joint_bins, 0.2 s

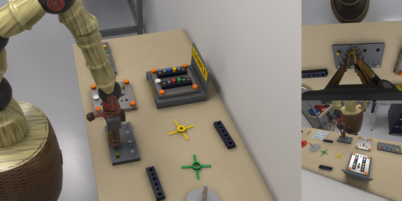R joints -1 12 41 115 1 12 0, 414 6 47, 0 0 -100, 0 100 0, 9. Torso joints 269. Base. Camera 308 -1055 1298, 17 70 -69, 97 -23 0

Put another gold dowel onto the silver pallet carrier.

128 121 124 132 128 135 129 0 128 128 128 128
